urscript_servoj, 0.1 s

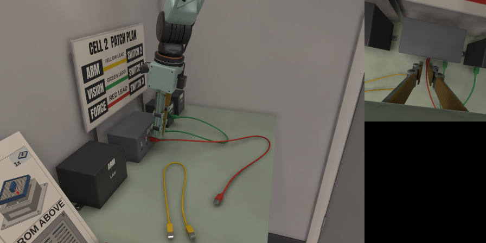R joints 44 48 91 13 34 -56, 709 -588 87, 18 0 -98, 4 -100 0, 18. Torso joints 140. Base. Camera 367 200 525, 28 -86 -43, -95 -31 0
servoj([0.7614, 0.8418, 1.5904, 0.2259, 0.5949, -0.9807])
rq_move(228)
set_torso([0.140])
set_base([0.000, 0.000, 0.0000])

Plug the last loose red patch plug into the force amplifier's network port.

servoj([0.7735, 0.8048, 1.6620, 0.2763, 0.5819, -1.1675])
set_base([0.000, 0.000, 0.0003])
